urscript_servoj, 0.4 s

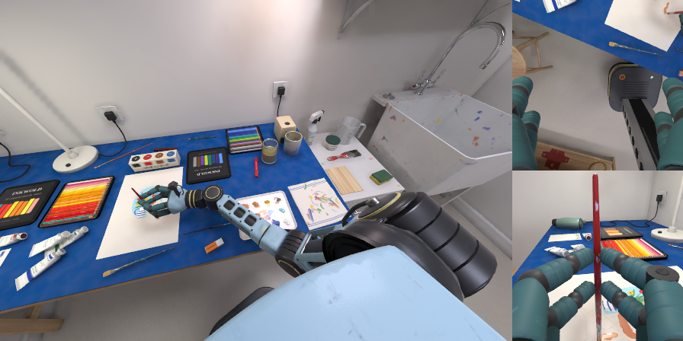R joints 13 -5 -19 77 88 -41 2, 560 88 122, 50 86 -1, 86 -50 0, 3, tips 19 -10 131, 19 9 131, -19 10 131, -19 -10 131. L joints 119 57 -90 87 105 -115 123, 465 329 404, 0 0 -100, 0 -100 0, 112, tips 19 66 131, 19 -66 131, -19 -66 131, -19 66 131. Torso joints 656. Base. Head -34 49. Camera 118 -42 613, 54 -37 -75, -56 -83 0
servoj([0.2351, -0.0868, -0.3238, 1.3409, 1.5368, -0.7093, 0.0313]) # right
rq_move(249) # right
set_thumb([0.019, -0.010, 0.131]) # right
set_index([0.019, 0.009, 0.131]) # right
set_middle([-0.019, 0.010, 0.131]) # right
set_ring([-0.019, -0.010, 0.131]) # right
servoj([2.0856, 1.0003, -1.5724, 1.5115, 1.8410, -2.0125, 2.1431]) # left
rq_move(0) # left
set_thumb([0.019, 0.066, 0.131]) # left
set_index([0.019, -0.066, 0.131]) # left
set_middle([-0.019, -0.066, 0.131]) # left
set_ring([-0.019, 0.066, 0.131]) # left
set_torso([0.656])
set_base([0.000, 0.000, 0.0000])
set_head([-0.5986, 0.8516])

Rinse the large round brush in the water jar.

servoj([0.2484, -0.0692, -0.3566, 1.3777, 1.4576, -0.6831, 0.1462]) # right
rq_move(255) # right
set_thumb([0.019, -0.008, 0.130]) # right
set_index([0.019, 0.004, 0.129]) # right
set_middle([-0.019, 0.005, 0.129]) # right
set_ring([-0.019, -0.006, 0.129]) # right
